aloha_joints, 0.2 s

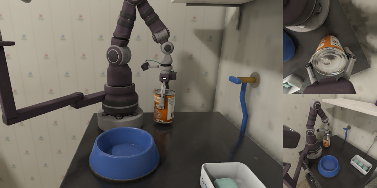R joints -15 11 30 143 6 28 17, 120 107 90, 0 0 -100, -42 91 0, 74. Camera 496 -443 321, -63 71 -30, 75 66 1
[-0.265, 0.186, 0.516, 2.492, 0.104, 0.489, 0.297, 0.81]

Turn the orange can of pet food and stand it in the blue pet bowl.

[-0.258, 0.155, 0.516, 2.488, 0.089, 0.521, 0.297, 0.70]
